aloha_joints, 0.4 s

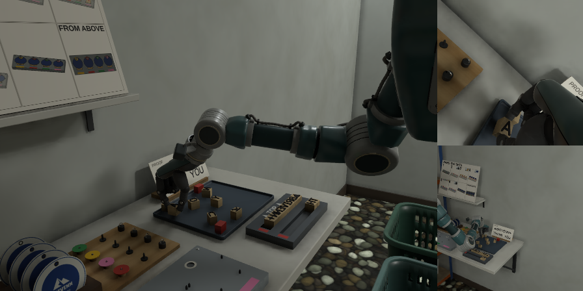R joints 17 31 -22 93 23 -63 20, 574 -218 36, 0 0 -100, 100 4 0, 9, tips 15 29 124, 16 63 126, 7 44 66, -10 41 59, -21 40 54. Torso joints 781. Base. Camera 87 390 412, 49 -83 -29, -87 -50 -3
[0.299, 0.546, -0.380, 1.627, 0.398, -1.092, 0.351, 0.10, 0.015, 0.029, 0.124, 0.016, 0.063, 0.126, 0.007, 0.044, 0.066, -0.010, 0.041, 0.059, -0.021, 0.040, 0.054, 0.781, 0.000, 0.000, 0.000]

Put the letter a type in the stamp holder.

[0.307, 0.571, -0.363, 1.694, 0.422, -1.160, 0.361, 0.00, 0.016, 0.040, 0.122, 0.017, 0.053, 0.123, 0.007, 0.045, 0.063, -0.010, 0.043, 0.055, -0.021, 0.040, 0.052, 0.781, 0.000, 0.000, 0.000]
